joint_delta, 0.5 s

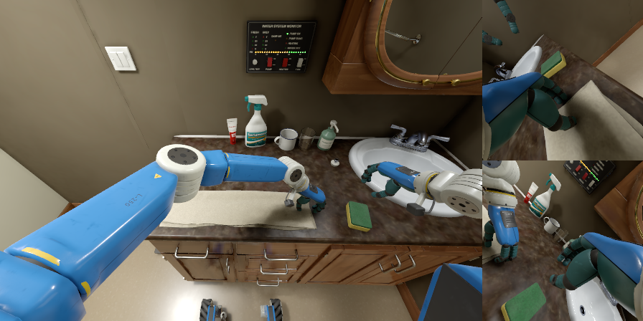R joints -35 93 15 123 -120 25 -149, 468 -402 992, 21 5 -98, 96 19 21, 33, tips 15 23 124, 21 70 126, 4 71 125. L joints 77 2 -92 58 104 -34 -32, 479 -250 838, 0 0 -100, 4 100 0, 41, tips 15 -19 124, 21 -75 125, 4 -74 125. Torso joints 661. Base. Head 0 46. Camera 133 -3 1452, 70 0 -72, 0 -100 0

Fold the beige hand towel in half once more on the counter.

R501501499499501499499499t500499501i500500500 L497511498514497504502485t500493500i500509500m500509500
